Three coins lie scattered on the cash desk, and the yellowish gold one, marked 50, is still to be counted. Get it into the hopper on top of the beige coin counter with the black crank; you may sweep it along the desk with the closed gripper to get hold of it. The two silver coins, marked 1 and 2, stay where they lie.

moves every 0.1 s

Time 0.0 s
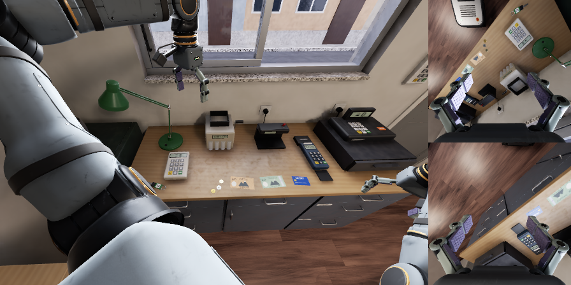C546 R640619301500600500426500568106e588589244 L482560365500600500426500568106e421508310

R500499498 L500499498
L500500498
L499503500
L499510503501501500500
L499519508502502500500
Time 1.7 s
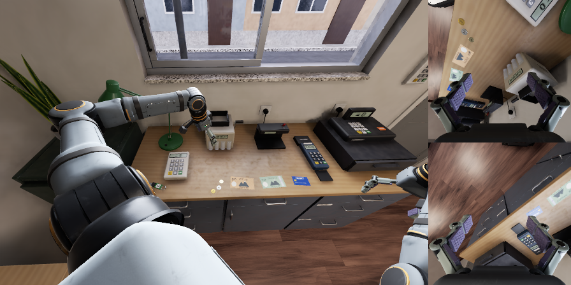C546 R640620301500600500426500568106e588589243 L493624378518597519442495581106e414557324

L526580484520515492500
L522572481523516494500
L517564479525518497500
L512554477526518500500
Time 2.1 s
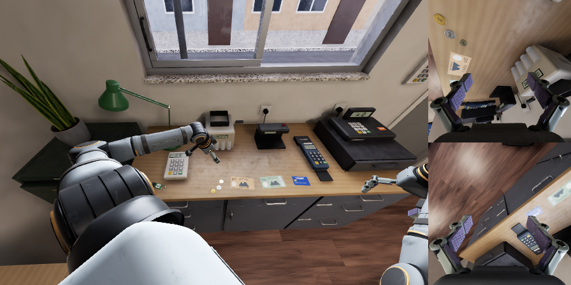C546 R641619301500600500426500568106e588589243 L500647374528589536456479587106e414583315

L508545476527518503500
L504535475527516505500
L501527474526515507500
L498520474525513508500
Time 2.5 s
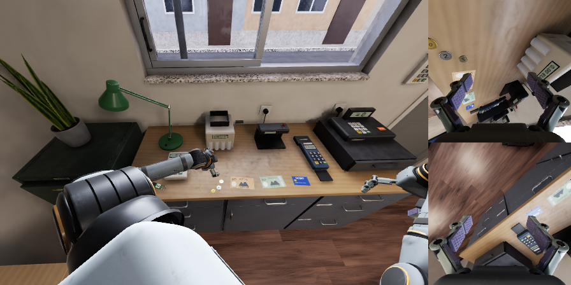C546 R640619301500600500426500568106e588588244 L501658367531579554473453584106e414600297

L497514474523511509500
L495509476521510509500
L495505478519508510500
L494502480517507510500
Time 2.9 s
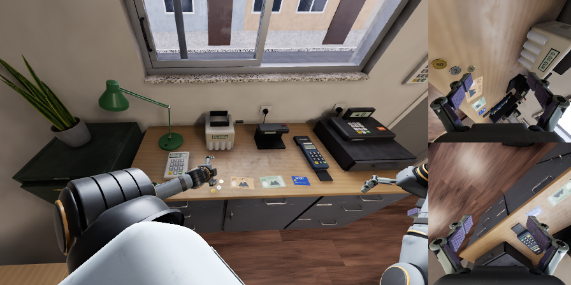C546 R641619301500600500426500568106e588588244 L500662360530568566488434574106e415608280

L494500483514505509500
L495499486511504507500
L496498489508503506500
L497498492506502504500
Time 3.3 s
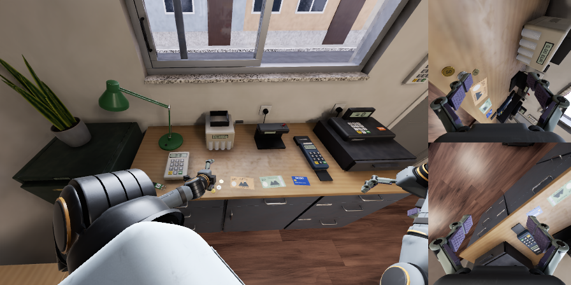C546 R641619301500600500426500568106e588588244 L499662356528563573497425566106e417610269

hold
hold
hold
hold
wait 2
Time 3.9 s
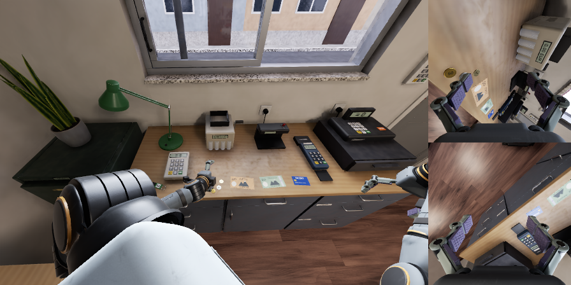C546 R641620301500600500426500568106e588588244 L498662355528561574498423564106e418611266

hold
L499498498
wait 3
L500502496500500500460
L501505493500500500460
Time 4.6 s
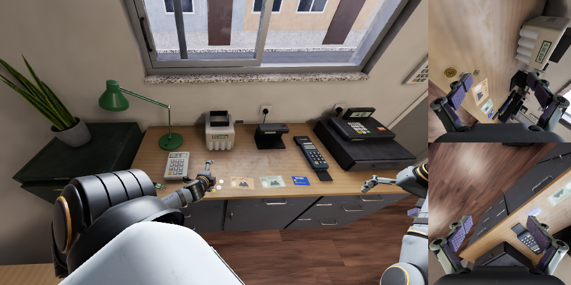C546 R641620301500600500426500568106e588588244 L498662355528561574498423564106e418611266

L502511488500500500460
L502515484
L503520479500500500460
L503523477500500500460
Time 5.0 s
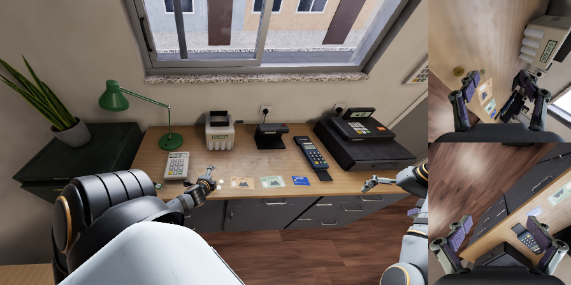C546 R641619301500600500426500568106e588588244 L499666351527561574498423564075e421613259

L504525476500500500460
L504524477500500500460
L504520480500500500460
L502516483500500500469
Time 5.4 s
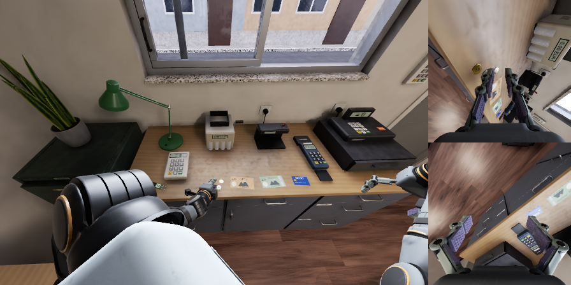C546 R641620301500600500426500568106e588588244 L500673345527561574498423564016e428615248

L501510489
hold
hold
hold
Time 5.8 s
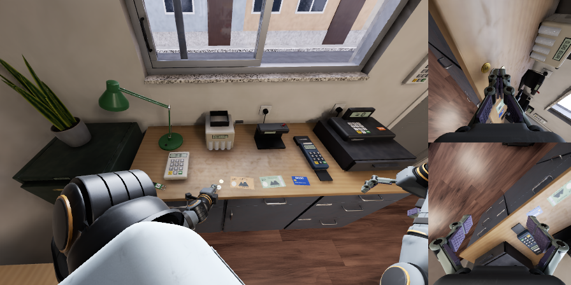C546 R641620301500600500426500568106e588588244 L501676342527561574498423564000e431615245

hold
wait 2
L500505499500500499500
L500511499
L499514499
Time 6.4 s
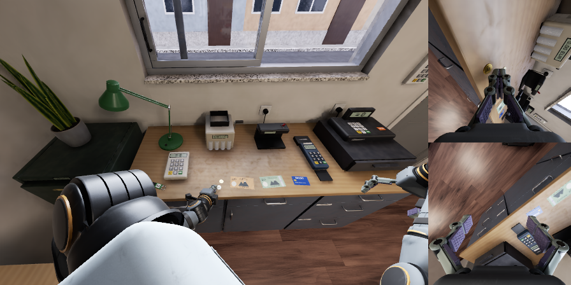C546 R641620301500600500426500568106e588588244 L501678342528561574498423564000e431615246

L499513499
L499509499
hold
L499505497
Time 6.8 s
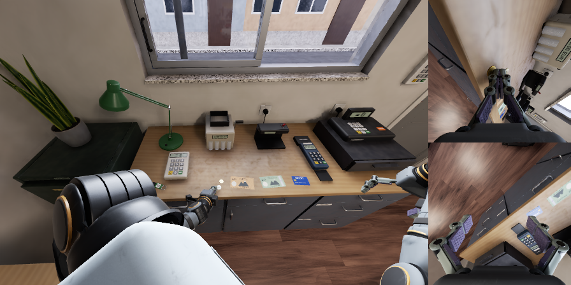C546 R641620301500600500426500568106e588588245 L501680343528560575497423563000e432615246

L499504495
L499504492
L499504488
L499504484
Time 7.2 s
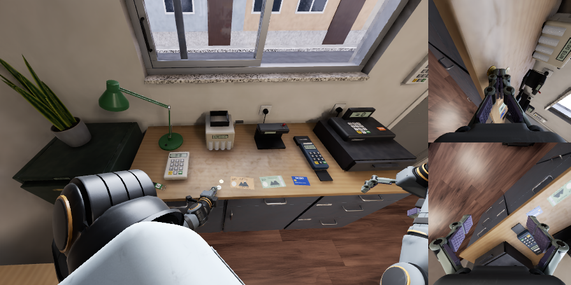C546 R641620301500600500426500568106e588588244 L501680341528560575497423563000e432615244

L499504482
L499504482
L498504484
L498505487
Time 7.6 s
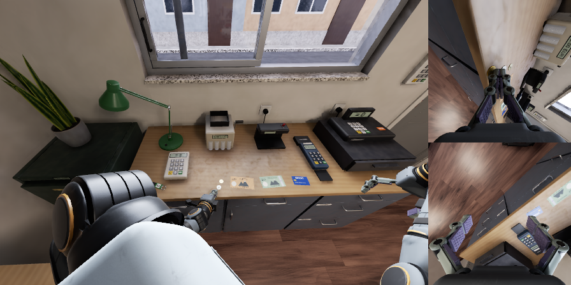C546 R641620301500600500426500568106e588588245 L501680337528560575497422563000e434614240

L498504490
L498504492
L498503494
L498501496
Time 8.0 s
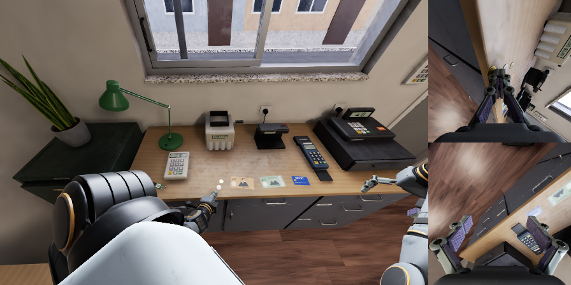C546 R641620301500600500426500568106e588588244 L501680335528560575497422563000e435613237

L498500497
L498498497
L498495497
L498489497
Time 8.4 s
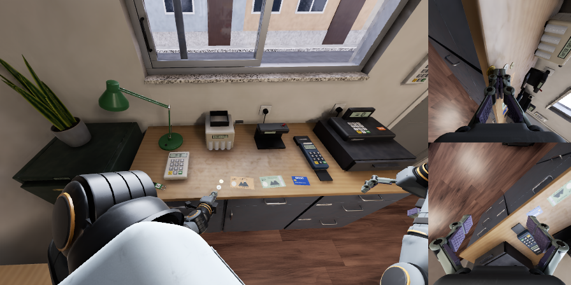C546 R641620301500600500426500568106e588588244 L501679334528561574497423564000e435613237

L497484495500500500519
L496484490
L494487485
L492496481
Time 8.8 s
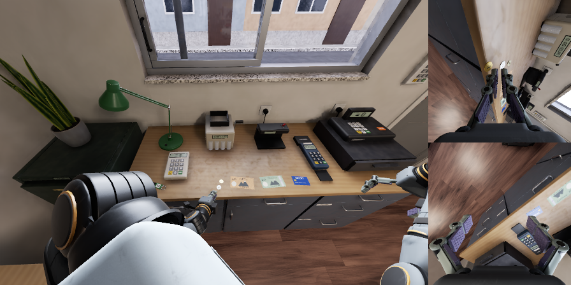C546 R641619301500600500426500568106e588588244 L500675331528561574497423564012e434610233

L491504479
L493510483
L495512488
L498509494
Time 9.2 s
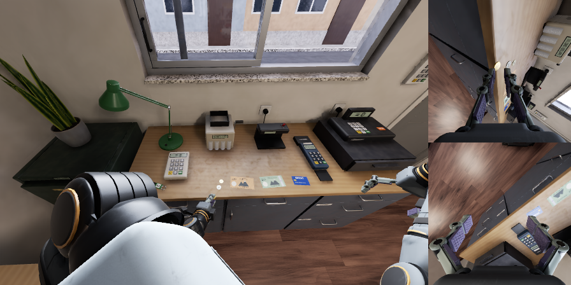C546 R641619301500600500426500568106e588588245 L498677327528561574497423564019e434607229

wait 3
L499500499
hold
L499500500
L501504505
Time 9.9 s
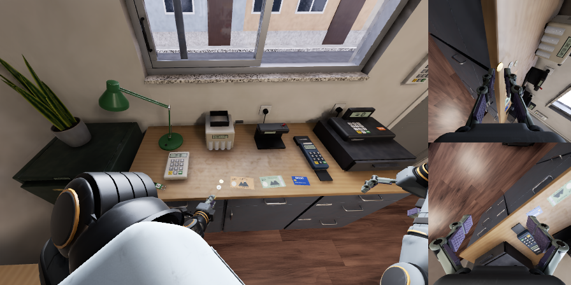C546 R641620301500600500426500568106e588588244 L498678326528561574497423564019e434608229

L503508510
L504510512
L504509512
L502505507
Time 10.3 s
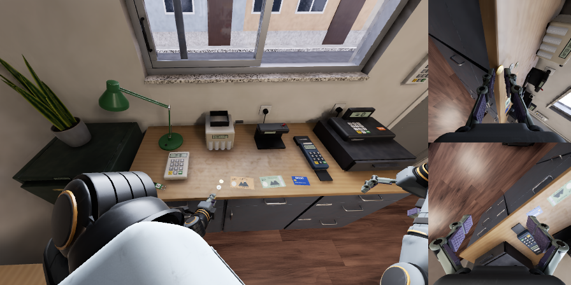C546 R641620301500600500426500568106e588588244 L499681330528561574497423564019e435610233

L501500504
L500495500
L500492500
L500492500
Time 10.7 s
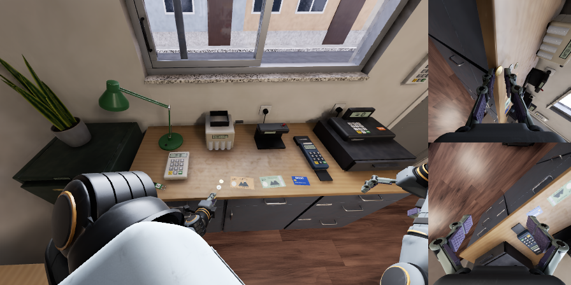C546 R641620301500600500426500568106e588588244 L500681331528561574497423564019e435611234

L499494500
L499496500
hold
hold
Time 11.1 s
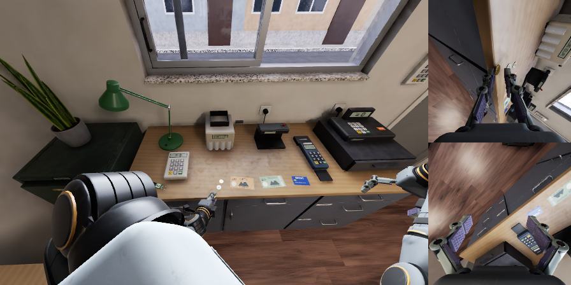C546 R641620301500600500426500568106e588588244 L499679331528561574497423564020e434610233

hold
L500499500500499500481
hold
hold
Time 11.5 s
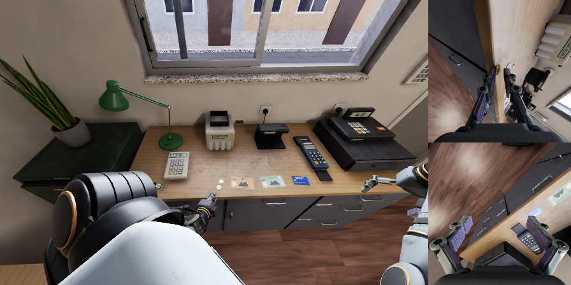C546 R641620301500600500426500568106e588588244 L500679331527561574497423564013e435611233

hold
L499500499
hold
L499498500
L499494502
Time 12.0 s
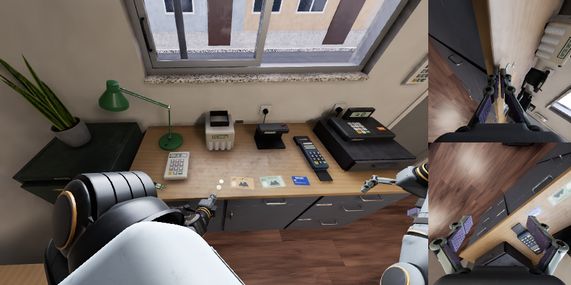C546 R641620301500600500426500568106e588588244 L500679331527561574497423564002e435611233

L498489509
L498483518
L499482521
L499487516
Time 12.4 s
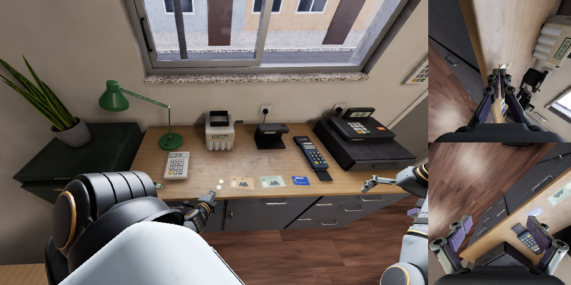C546 R641620301500600500426500568106e588588244 L499676335527561574497424564002e432611237

hold
hold
hold
hold
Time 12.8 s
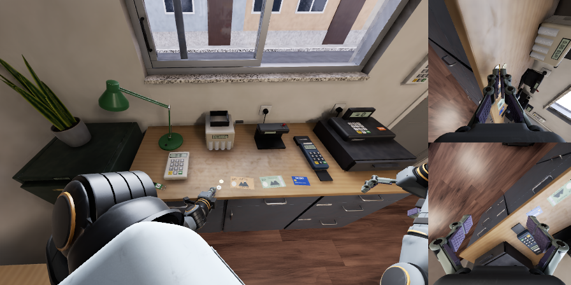C546 R641620301500600500426500568106e588588244 L499674337527561574497423564002e430612239

hold
L502495509500500501500
L505490519501500501500
L508485531501500502500
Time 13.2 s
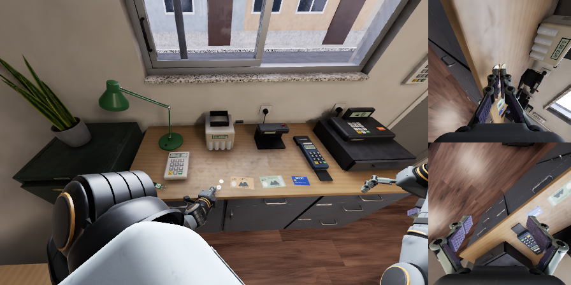C546 R641620301500600500426500568106e588588244 L500673339527561574497423564002e430613241

L511481539501500503500
L513477547501500504500
L514473553501500505500
L515469559500500506500
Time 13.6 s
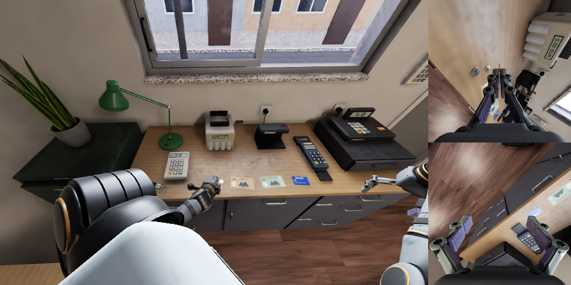C546 R641619301500600500426500568106e588588244 L504667352525561575500423563002e431617255

L515465563499500507500
L515463565499500507500
L513461565498500508500
L511460565498500507500
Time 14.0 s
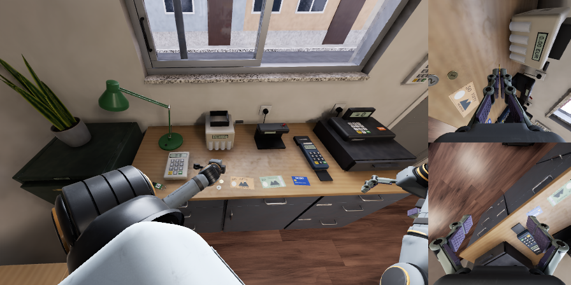C546 R641620301500600500426500568106e588588244 L508657371520564574506424564002e434620276

L509458565497500507500
L506457565496500507500
L504457565495499507500
L501457564494500506500
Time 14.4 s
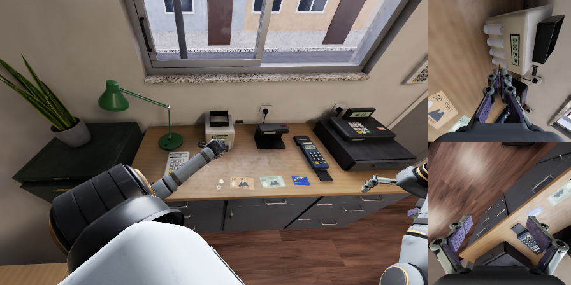C546 R640619301500600500426500568106e588589244 L510645392515569571512427568002e441618297

L499457564494500506500
L496457564493501505500
L494457564492501504500
L492459564490502502500
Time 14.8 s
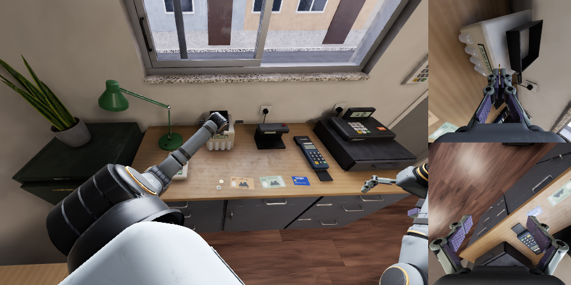C546 R640619301500600500426500568106e588589244 L510633412512575565516434573002e451610314

L491465564490502501500
L494481562491503500500
L498499558
L503516547497502500500
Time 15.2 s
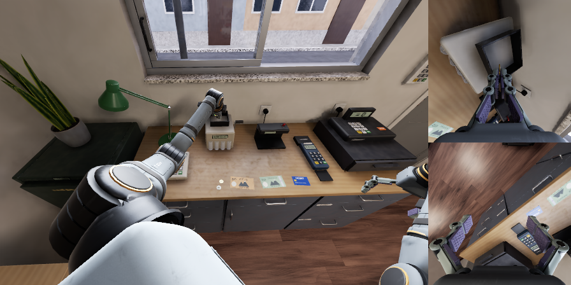C546 R640619301500600500426500568106e588589243 L508626431513582556518442579002e463597328

L506527536
L507530525
L506529518
L505523512
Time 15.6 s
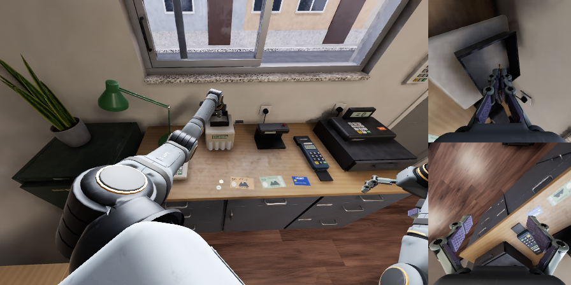C546 R640619300500600500426500568106e588589243 L509634442513582555519443580002e473588333

L503518508
hold
hold
hold
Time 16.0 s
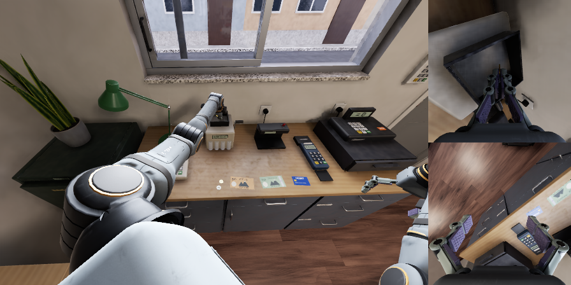C546 R640619300500600500426500568106e588589243 L510639445513582556519443580002e478583335

hold
hold
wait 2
L500499497500500500520
hold
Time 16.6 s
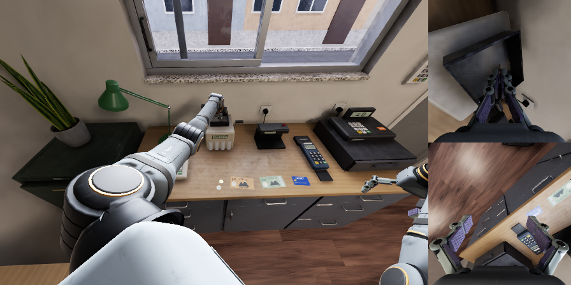C546 R640619300500600500426500568106e588589243 L510639445513582556519443580002e478583335

hold
L499498496
hold
hold
